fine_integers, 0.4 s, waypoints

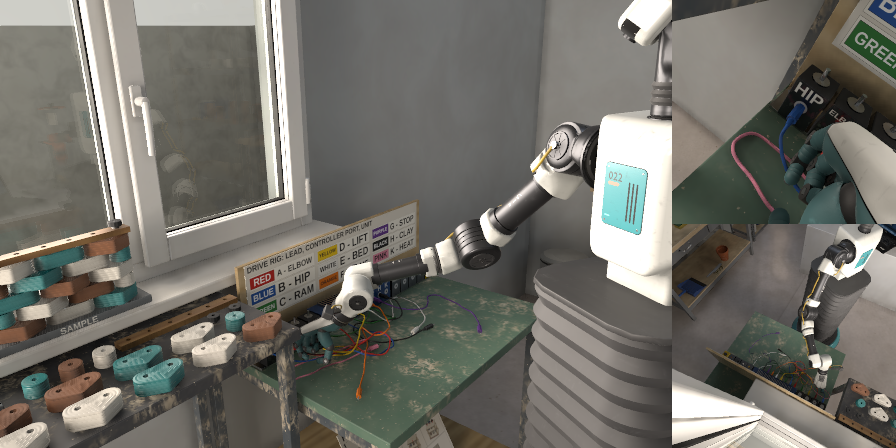R 505 -486 32, 15 14 -98, 66 -75 0, 11, tips 18 28 106, 17 66 108, 6 43 74, -10 40 66, -22 39 59. Base. Camera 783 697 783, -27 -91 -30, -95 30 -4
50509,-48614,3210,-28546,-10813,-2859,1113,1766,2838,10637,1750,6588,10759,641,4314,7389,-961,4038,6602,-2172,3891,5920,0,0,0

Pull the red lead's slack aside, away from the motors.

50559,-48617,2329,-28595,-10799,-2921,1142,1770,2832,10638,1739,6614,10777,640,4320,7405,-963,4042,6615,-2156,3891,5923,-7,-1,7
